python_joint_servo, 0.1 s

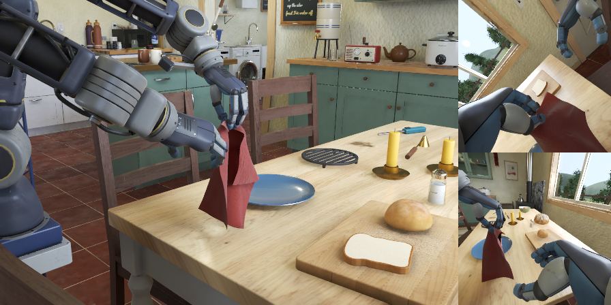R joints -24 32 18 89 59 42 -38, 571 339 216, -55 45 -71, 63 77 0, 52, tips 13 7 104, 17 72 105, 4 72 105, -10 73 102. L joints 64 8 1 109 44 45 -78, 494 491 231, 4 1 -100, -98 -19 -4, 0, tips 14 -37 102, 19 -47 105, 4 -48 105, -10 -42 102. Torso joints 396. Camera 1144 -126 423, -70 66 -27, 69 72 0
right.servo_j([-0.414, 0.552, 0.316, 1.553, 1.022, 0.731, -0.657])
right.gripper.move(0.052)
right.move_thumb(0.013, 0.007, 0.104)
right.move_index(0.017, 0.072, 0.105)
right.move_middle(0.004, 0.072, 0.105)
right.move_ring(-0.010, 0.073, 0.102)
left.servo_j([1.113, 0.142, 0.022, 1.898, 0.763, 0.791, -1.361])
left.gripper.move(0.000)
left.move_thumb(0.014, -0.037, 0.102)
left.move_index(0.019, -0.047, 0.105)
left.move_middle(0.004, -0.048, 0.105)
left.move_ring(-0.010, -0.042, 0.102)
torso.move(0.396)

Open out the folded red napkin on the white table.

right.move_middle(0.004, 0.073, 0.105)
left.servo_j([1.106, 0.105, 0.002, 1.804, 0.699, 0.898, -1.261])
left.move_thumb(0.016, -0.061, 0.089)
left.move_index(0.017, -0.030, 0.097)
left.move_middle(0.004, -0.039, 0.101)
left.move_ring(-0.010, -0.043, 0.102)
